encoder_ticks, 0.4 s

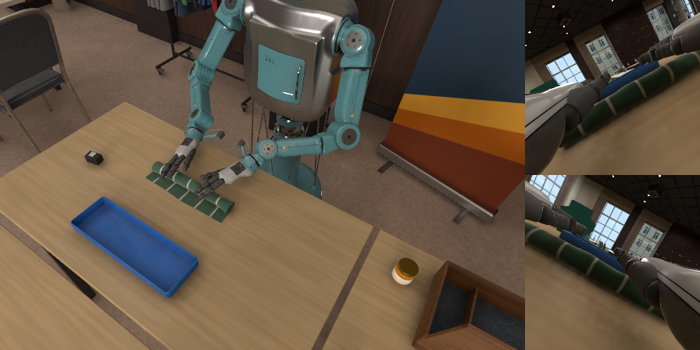R joints 34 20 -48 88 -17 -36 70, 611 -66 827, 48 30 -82, 86 1 51, 29, tips 56 104 74, 27 143 97, 4 153 102. L joints 33 18 -46 88 -15 -35 66, 609 60 830, 48 -31 -82, -86 2 -51, 29, tips 56 -104 74, 27 -144 96, 4 -153 102. Torso joints 295. Base. Camera 1121 553 1691, -58 -35 -74, -56 83 4
2441,2271,1499,3046,1856,1640,2843,29,56,104,74,27,143,97,4,153,102,2429,2256,1522,3051,1878,1645,2796,29,56,-104,74,27,-144,96,4,-153,102,295,0,0,2048

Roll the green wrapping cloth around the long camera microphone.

2367,2303,1504,3161,1819,1591,2850,29,54,104,74,27,143,97,4,153,102,2356,2287,1526,3164,1839,1599,2807,29,56,-104,74,27,-144,97,4,-153,102,295,0,0,2048
